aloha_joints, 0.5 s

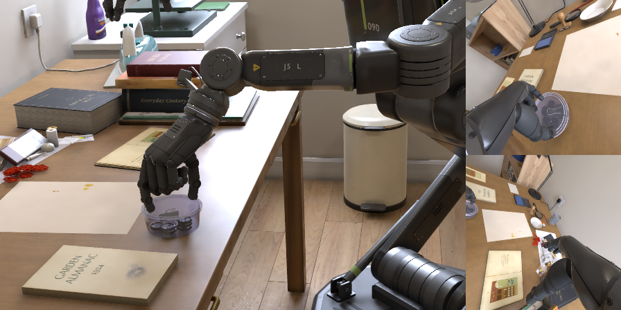R joints 103 48 -60 103 70 -98 47, 546 -237 1038, 0 0 -100, 100 0 0, 96, tips 15 -12 123, 21 106 124, 4 106 125, -13 107 122, -28 104 102. L joints 90 24 -83 67 53 -62 49, 705 136 800, 1 0 -100, -100 0 -1, 41, tips 15 -8 124, 15 -86 125, 6 -43 75, -10 -40 67, -21 -39 60. Torso joints 180. Camera 1223 1179 1306, -49 -80 -35, -84 54 -6
[1.567, 0.426, -1.445, 1.167, 0.931, -1.087, 0.855, 0.43, 0.015, -0.008, 0.124, 0.015, -0.086, 0.125, 0.006, -0.043, 0.075, -0.010, -0.040, 0.067, -0.021, -0.039, 0.060, 1.796, 0.846, -1.043, 1.790, 1.215, -1.711, 0.818, 1.00, 0.015, -0.012, 0.123, 0.021, 0.106, 0.124, 0.004, 0.106, 0.125, -0.013, 0.107, 0.122, -0.028, 0.104, 0.102, 0.180]

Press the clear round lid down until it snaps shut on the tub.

[1.567, 0.423, -1.446, 1.164, 0.933, -1.096, 0.849, 0.42, 0.014, -0.008, 0.124, 0.015, -0.085, 0.126, 0.006, -0.043, 0.075, -0.010, -0.039, 0.066, -0.021, -0.038, 0.059, 1.799, 0.844, -1.042, 1.787, 1.215, -1.712, 0.816, 1.00, 0.015, -0.012, 0.123, 0.021, 0.106, 0.124, 0.004, 0.106, 0.125, -0.013, 0.107, 0.122, -0.028, 0.104, 0.102, 0.179]
